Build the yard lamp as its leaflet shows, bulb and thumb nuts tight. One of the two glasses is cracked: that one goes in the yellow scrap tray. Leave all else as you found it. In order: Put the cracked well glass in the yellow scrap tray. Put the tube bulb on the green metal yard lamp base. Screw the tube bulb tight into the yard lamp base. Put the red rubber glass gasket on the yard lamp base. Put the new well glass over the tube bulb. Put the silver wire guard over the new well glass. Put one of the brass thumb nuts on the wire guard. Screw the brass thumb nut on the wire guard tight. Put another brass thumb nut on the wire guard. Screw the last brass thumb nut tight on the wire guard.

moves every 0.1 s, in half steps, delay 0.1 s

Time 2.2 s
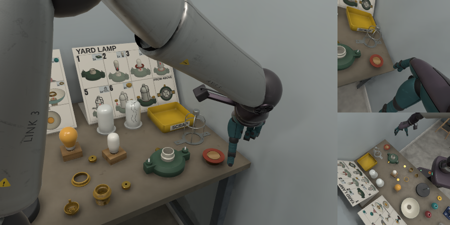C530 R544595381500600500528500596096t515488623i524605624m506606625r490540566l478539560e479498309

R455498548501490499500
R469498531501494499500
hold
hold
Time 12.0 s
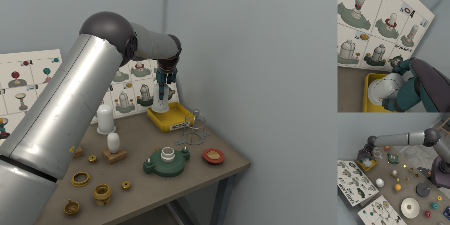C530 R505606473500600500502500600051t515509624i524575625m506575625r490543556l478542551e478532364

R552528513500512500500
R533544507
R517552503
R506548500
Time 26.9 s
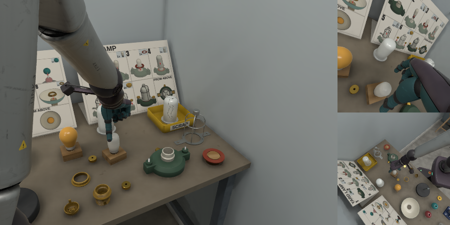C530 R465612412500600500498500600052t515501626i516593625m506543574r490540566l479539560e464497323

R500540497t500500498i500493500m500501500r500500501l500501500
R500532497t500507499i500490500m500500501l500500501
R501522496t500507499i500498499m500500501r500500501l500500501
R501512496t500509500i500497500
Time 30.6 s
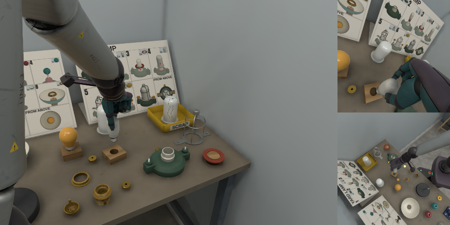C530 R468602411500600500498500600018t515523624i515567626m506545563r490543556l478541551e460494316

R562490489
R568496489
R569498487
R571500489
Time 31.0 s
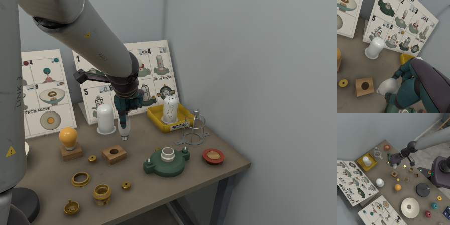C530 R479601410500600500498500600018t515523624i515567626m506545563r490543556l478541551e463495315

R571498489
R572498487
R571498486
R572498487
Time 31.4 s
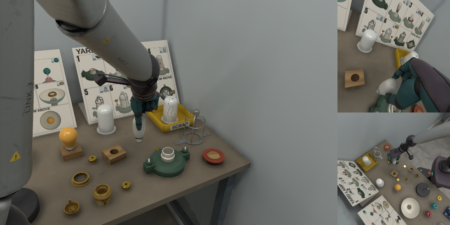C530 R489601408500600500497500600018t515523624i515567626m506545563r490543556l478541551e468496315

R571498486
R572498487
R571498486
R562502489
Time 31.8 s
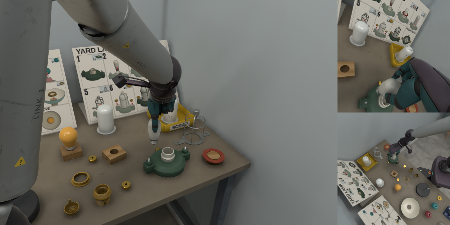C530 R502600407500600500498499600018t515523624i515567626m506545563r490543556l478541551e473497315

R551508489
R533512493
R517518494
R506514497
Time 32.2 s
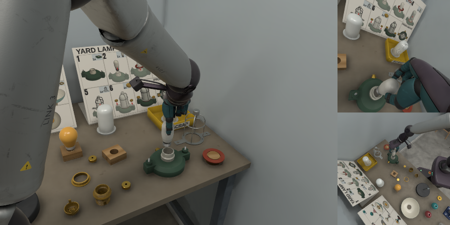C530 R509602405500600500497500600018t515523624i515567626m506545563r490543556l478541551e477499316

hold
hold
hold
hold
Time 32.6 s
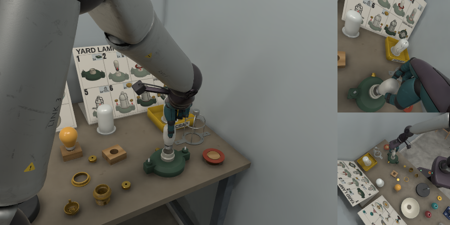C530 R509604405500600500498500600018t515523624i515567626m506545563r490543556l478541551e478499316

R500500500
R500504500
R501506501
R500508500
R500508500
R500510500
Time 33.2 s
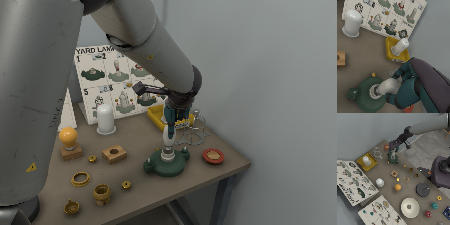C530 R509605406500600500498500600018t515523624i515567626m506545563r490543556l478541551e479500317

R500510500
R499510499
R500510497
R500510497
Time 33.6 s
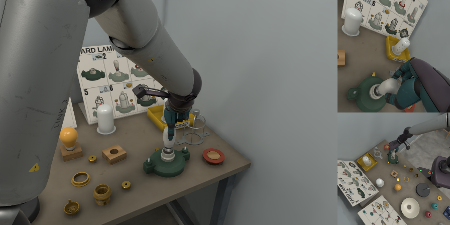C530 R509607406500600500498500600018t515523624i515567626m506545563r490543556l478541551e480500318

R500510497
R499510499
R499510499
R499510499
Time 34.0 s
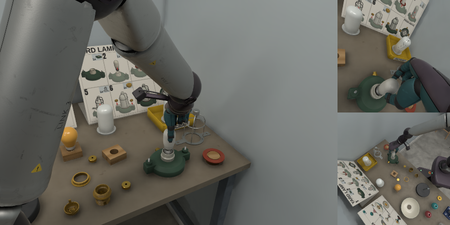C530 R509609406500600500498500600018t515523624i515567626m506545563r490543556l478541551e481501318

R500510497
R500498497
hold
hold
hold
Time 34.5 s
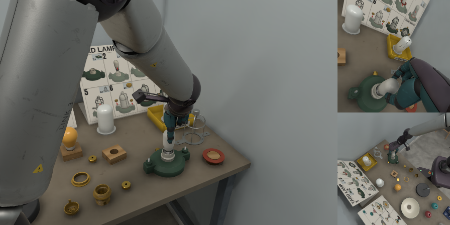C530 R509609406500600500498500600018t515523624i515567626m506545563r490543556l478541551e482501318

hold
Rt502511498
Rt501510498i501490498
Rt500503499i500497499m500500501r500500501l500500501
Rt500495500i500504500m500500502r500499502l500499502
Rt498496500i503504500m500500503r500499503
Rt492498500i508502500m500500503l501499502
Rt486503500i514497500m500500503r500500502
Rt484507500i515493500l501500502
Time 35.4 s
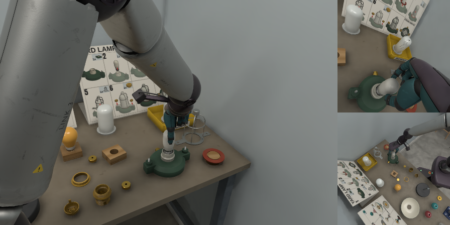C530 R509609406500600500498500600022t507520624i523570626m506545567r490542559l478540553e482501318

Rt489508500i510492500r500500501
Rt497509500i502492499m500500501r500500501
Rt505511500i496490498
Rt508511499i493488497m500500501r500500501l500500501
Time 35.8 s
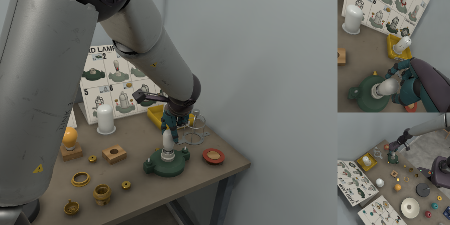C530 R509609406500600500498500600010t497528624i533563626m506545568r490542560l479540555e482501318

Rt509507500i494491498
Rt509506500i493491498m500500501
Rt510505499i493492497
Rt511506499i492492497
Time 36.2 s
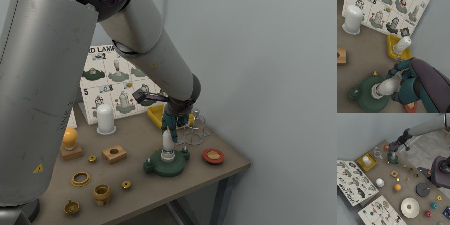C530 R509609406500600501498499600011t501528624i529564627m506545569r490542561l479540555e482501318

Rt512506498i491492496
Rt512507498i491491497
Rt512509498i492490497
Rt510510497i494489497r500500501
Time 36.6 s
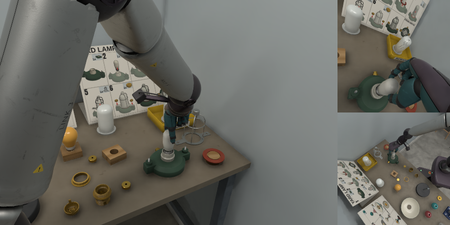C530 R509609406500600500498500600018t509523624i520568626m506545569r490542561l479540555e482501318

Rt508511497
R499498499t503500500i498500500m500500501
Rt501497500i499503500
Rt500496500i500503500
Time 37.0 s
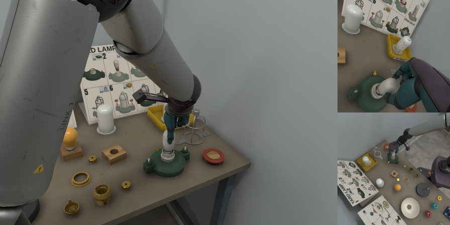C530 R509609406500600501498499600021t516521625i514570626m506544570r490542562l479540556e482501318

Rt495498500i505502500
Rt487501500i512499500
Rt482506500i516495500
Rt484508500i514493500
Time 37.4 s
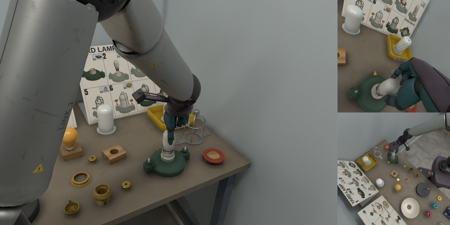C530 R509609406500600500498500600022t504520625i526570626m506545570r490542562l479540556e482501318

Rt494509499i507491499
Rt503511499i499490498
Rt508512499i494488498
Rt508507500i493490498
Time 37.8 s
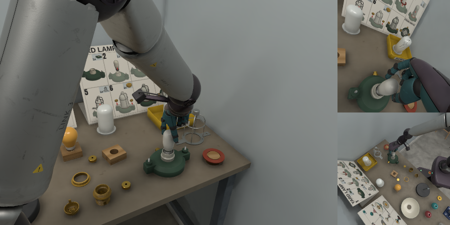C530 R509609406500600500498500600008t499530624i532562626m506545570r490542562l479540556e482501318

Rt508505500i494491498
Rt509505499i493492497
Rt510505499i493493497
R500500497t512505499i492493497
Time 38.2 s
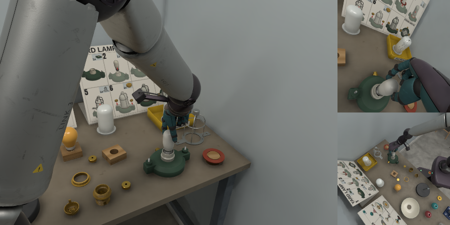C530 R509609406500600500498499600011t502528624i528564626m506545570r490542562l479540556e482501318

Rt512506499i492492497
Rt512507498i492491497
Rt512509498i493490497
Ri495489497
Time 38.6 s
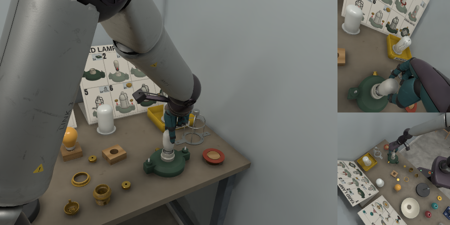C530 R509609406500600501498499600017t510524624i519568626m506545570r490542562l479540556e482501318

Rt505500500i497499500
Rt503497499i499502500
Rt502496499i499504499
R499500499t498497499i502502499
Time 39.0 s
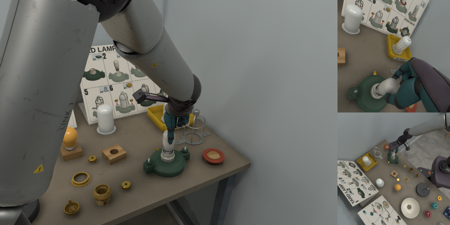C530 R509609406500600500498500600022t516520624i515570626m506545570r490542562l479540556e482501318

Rt490499500i509500500
Rt483504500i515496500
Rt482508500i516493500
Rt490509500i510492500
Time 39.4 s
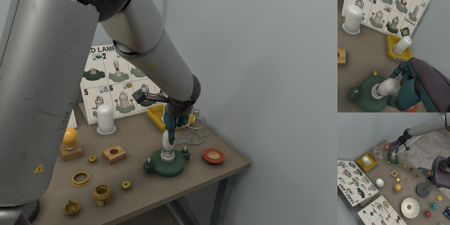C530 R509609406500600500498500600021t504521624i526569626m506545570r490542562l479540556e482501318

Rt499510500i501491499
Rt506511500i495489498
Rt508510499i494489497
Rt508506500i494491498
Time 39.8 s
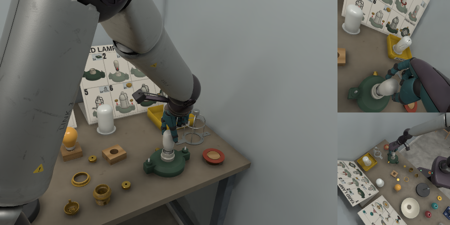C530 R509609406500600500498500600007t499530624i531562626m506545570r490542562l479540556e482501318

Rt509505500i494492498
Rt510504499i493493497
Rt511505499i492493497
Rt512506498i492493497
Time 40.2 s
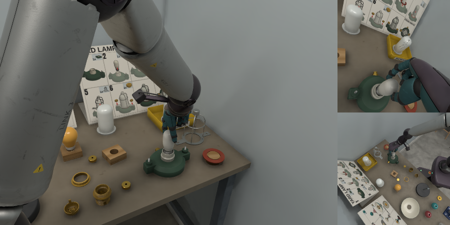C530 R509609406500600500498500600012t502527624i528564626m506545570r490542562l479540556e482501318

Rt512507498i492492497
Rt512508498i493491497
Rt510509498i494490498
Rt508510498
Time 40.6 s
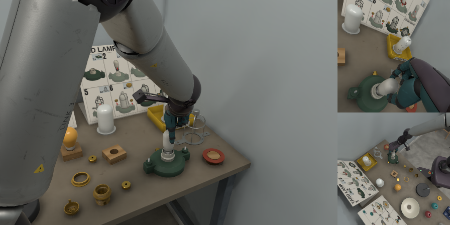C530 R509609406500600501498499600017t512523624i518567626m506545570r490542562l479540556e482501318

Rt503498500i498501500
Rt502496499i499504499
Rt500496499i501504499
Rt493498500i506502500
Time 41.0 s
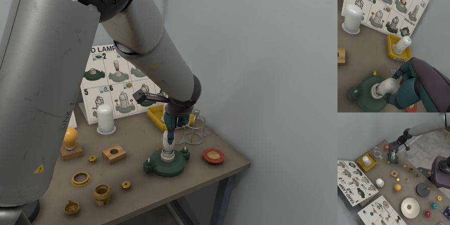C530 R509609406500600500498500600022t516520624i514571625m506545570r490542562l479540556e482501318

Rt485502500i513498500
Rt482506500i517494500
Rt487508500i513492500
Rt496509500i505491499
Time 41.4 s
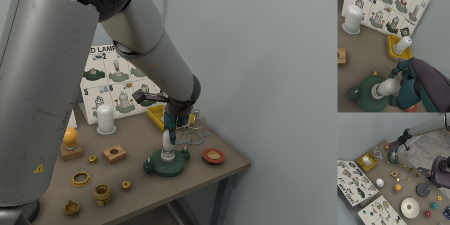C530 R509609406500600500498500600019t500522624i530568626m506545570r490542562l479540556e482501318

Rt504511500i497490499
Rt508511499i494489497
Rt509507500i494492498
Ri494492498
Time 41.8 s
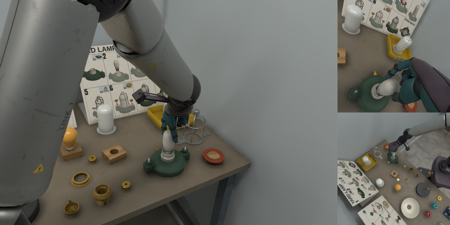C530 R509609406500600500498500600008t499529624i531561626m506545570r490542562l479540556e482501318

Rt509506500i493493498
Rt511506499i493493498
Rt512506498i492493497
Rt513507498i492493497
